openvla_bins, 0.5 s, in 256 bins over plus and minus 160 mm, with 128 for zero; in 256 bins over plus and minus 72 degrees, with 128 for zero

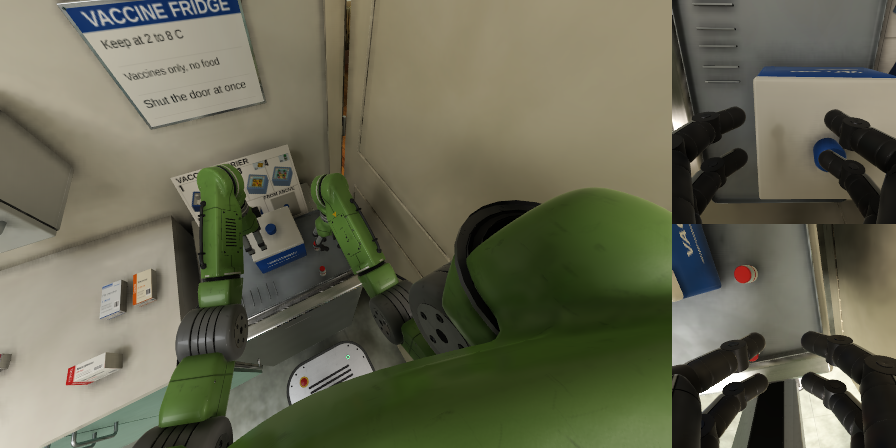R -14 60 751, 0 56 83, 97 -21 15, 26, tips 18 -21 147, 18 21 147, -18 22 147, -18 -21 147. L -258 47 713, 0 54 84, -42 -76 49, 59, tips 18 38 146, 18 -37 147, -18 -37 146, -18 37 147. Base. Camera 1660, 0 -56 -83

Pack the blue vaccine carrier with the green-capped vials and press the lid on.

128 128 128 128 128 128 54 128 128 128 128 128 128 128 128 128 128 128 128 124 137 121 128 128 128 121 128 128 128 128 128 128 128 128 128 128 128 128 128 128 128
